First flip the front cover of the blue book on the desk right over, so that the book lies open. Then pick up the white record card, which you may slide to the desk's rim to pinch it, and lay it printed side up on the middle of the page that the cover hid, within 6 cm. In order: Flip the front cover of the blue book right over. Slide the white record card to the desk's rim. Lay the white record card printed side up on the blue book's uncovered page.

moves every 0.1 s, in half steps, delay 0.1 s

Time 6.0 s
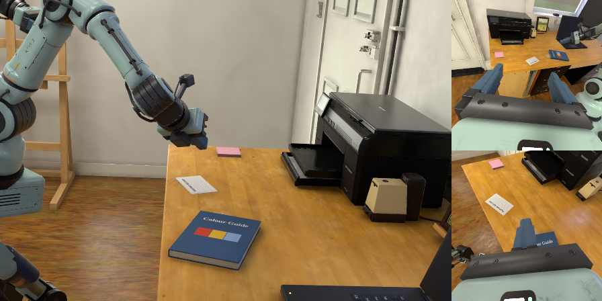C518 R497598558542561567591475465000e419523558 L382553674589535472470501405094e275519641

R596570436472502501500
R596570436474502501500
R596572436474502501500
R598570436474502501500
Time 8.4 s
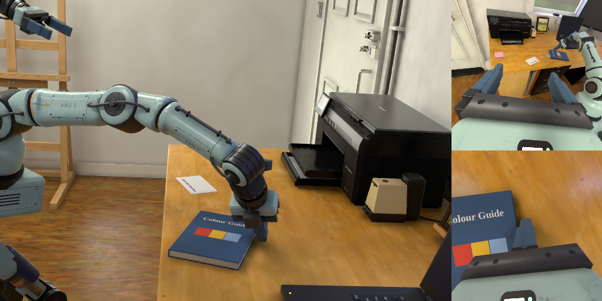C518 R530641535527585545595484474000e452575546 L382553674589535472470501405094e275519641

R487494504
R490486502
R492476501
R492468501
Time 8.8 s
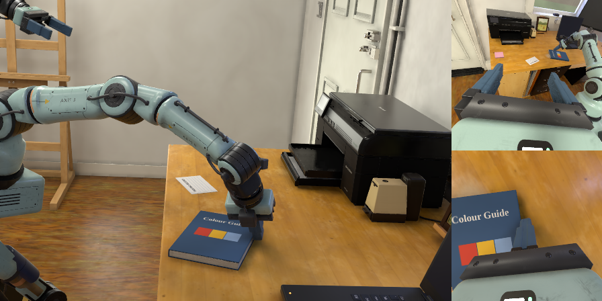C518 R529640536526585545595484474000e452571548 L382554674589535472470501405094e275519641

R489456504
R485446505
R477432506
R469422508
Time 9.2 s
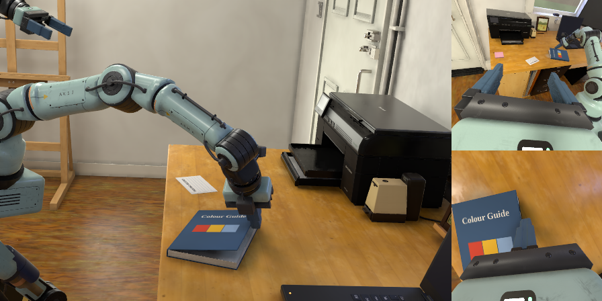C518 R526631536526585545595484474000e450563550 L382554674589535472470501405094e275519641

R453414512
R440408517
R423412522
R407418527
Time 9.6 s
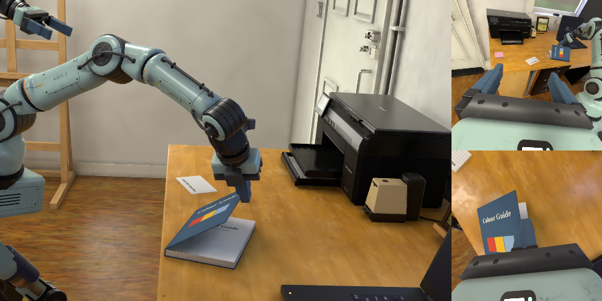C518 R517615539527585544595484474000e442546554 L382554674589535472470501405094e275519641

R392436530
R384452531
R380476532
R388488530
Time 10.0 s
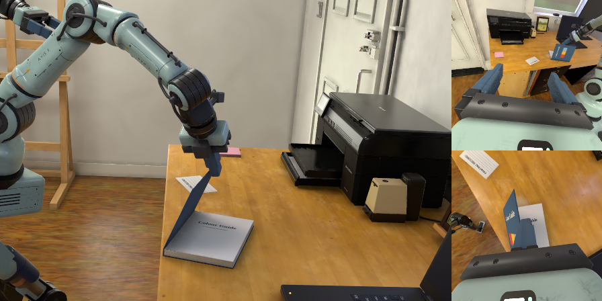C518 R498606544527585544595484474000e426527559 L382554674589535472470501405094e275519641

R409498525
R434502518
R463504511
hold
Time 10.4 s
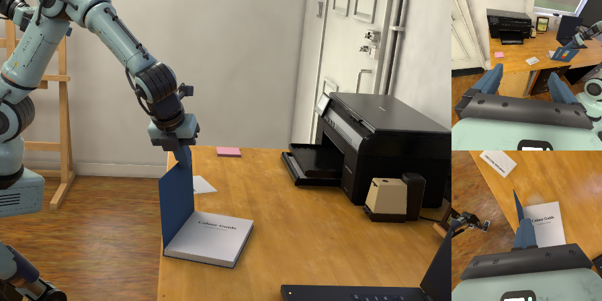C518 R485606548526585545595484474000e415520559 L382553674589535472470501405094e275519641

hold
hold
hold
hold
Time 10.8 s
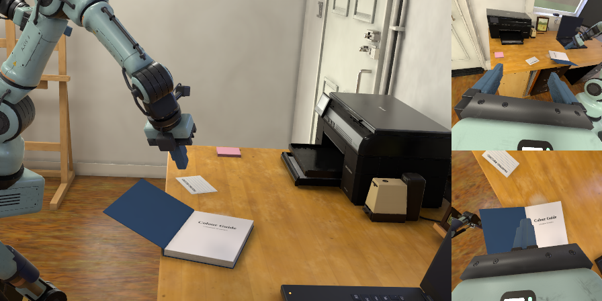C518 R484606548526586545595484474000e415520559 L382553674589535472470501405094e275519641

hold
R502504514497500496500
R504510532492500491500
R505518560487498484500
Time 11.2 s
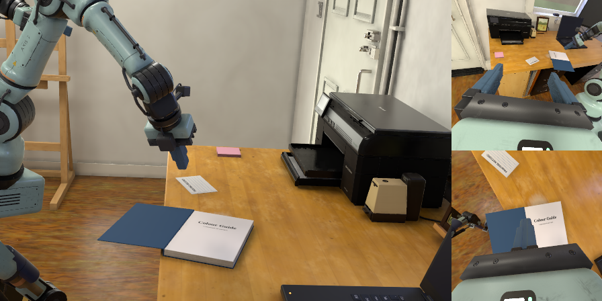C518 R485607550528586543595482474000e414519560 L382553674589535472470501405094e275519641

R507524584480496479500
R509530604475496474500
R511534616472496470500
R512534622472496468500
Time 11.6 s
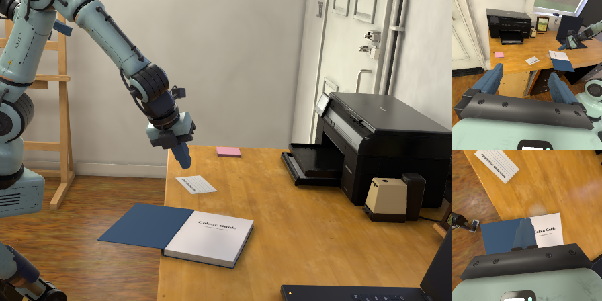C518 R486611563537586535593469479000e407516560 L382553674589535472470501405094e275519641

R511534620472496468500
R510532610474496470500
R510530600477498474500
R511530594477498476500
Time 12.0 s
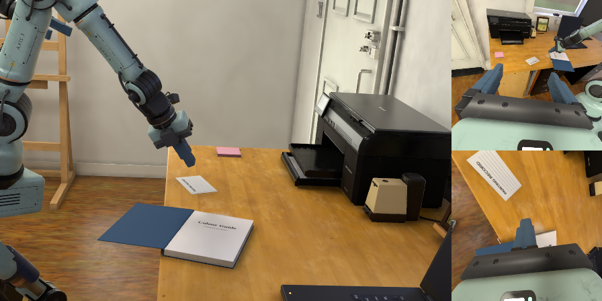C518 R488618586553582521585448489000e406515563 L382554674589535472470501405094e275519641

R512538599477498474500
R511546606475496474500
R509550606477496474500e590546537
R507548594479496475500
